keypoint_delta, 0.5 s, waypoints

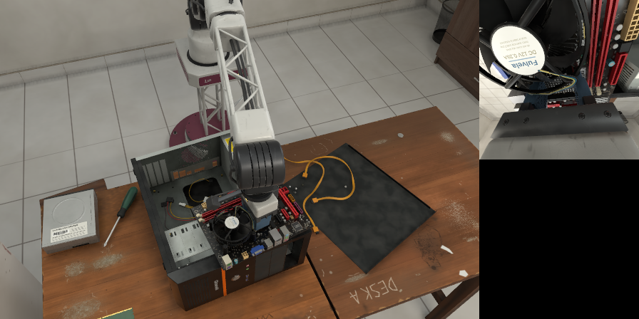R 37 805 506, 0 100 0, -46 0 89, 45. Camera 1034, 0 76 64, 100 0 0

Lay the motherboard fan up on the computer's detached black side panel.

R671485560499500510499500487
